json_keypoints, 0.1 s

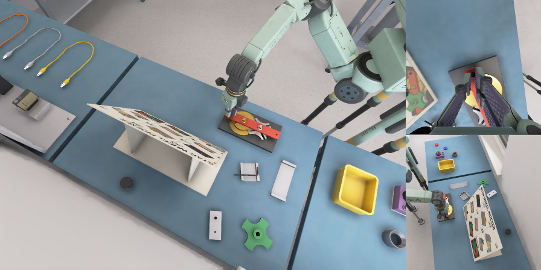R 708 87 61, 0 1 -100, -71 -71 0, 8. Base. Camera 823 506 776, -1 -40 -92, -100 -2 2
{"arm": {"points": [708.3, 86.1, 180.9, 717.9, 97.2, 61.0, 698.0, 77.2, 60.9]}, "base": [0.0, 0.0, 0.000]}

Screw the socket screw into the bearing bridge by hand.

{"arm": {"points": [708.3, 86.1, 180.9, 721.1, 100.3, 61.0, 694.7, 73.8, 60.9]}, "base": [0.0, 0.1, 0.000]}
